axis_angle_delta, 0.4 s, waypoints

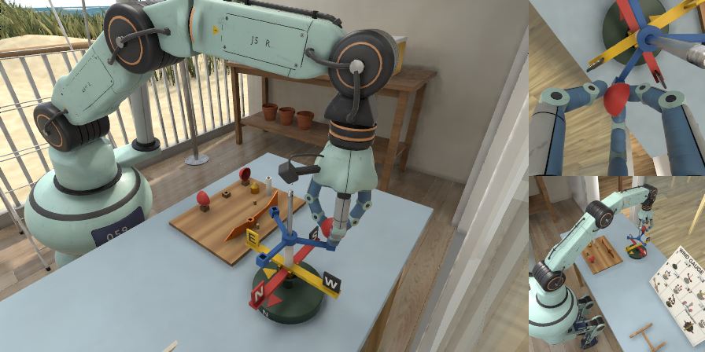R 614 109 926, -2 -6 -100, -47 88 -5, 18, tips 0 -21 146, 11 10 144, -12 10 143. Base. Camera 758 -238 1240, -55 66 -51, 78 63 -2

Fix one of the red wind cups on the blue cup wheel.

position: -0.1 0.2 0.6; gripper: 5.3; thumb: 0.0 -1.3 0.0; index: 2.0 0.8 0.3; middle: -1.9 0.8 0.4
base: 0.0 -0.1 0.0
